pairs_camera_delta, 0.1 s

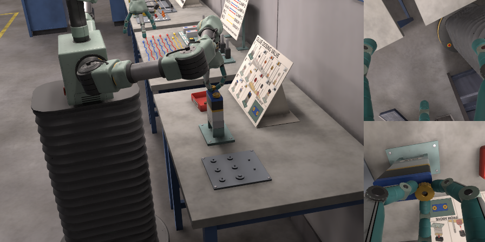R 121 -135 1715, 7 89 46, 48 -43 76, 23, tips 0 -20 146, 18 10 146, -16 10 144. L -192 -427 2058, 7 89 45, 25 42 -87, 142, tips 0 82 147, 71 -41 147, -71 -41 147. Base. Camera 864, -7 -89 -45

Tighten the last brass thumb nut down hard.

R: position x=+0 y=+0 z=-1 rotation rx=-0.4 ry=-4.0 rz=-2.0 grip=-13 thumb thumb_x=+0 thumb_y=-1 thumb_z=+0 index index_x=-1 index_y=+0 index_z=+0 middle middle_x=+1 middle_y=+0 middle_z=+0 | L: position x=+0 y=+0 z=+0 | base forward=+0 left=+0 turn_left=+0.0
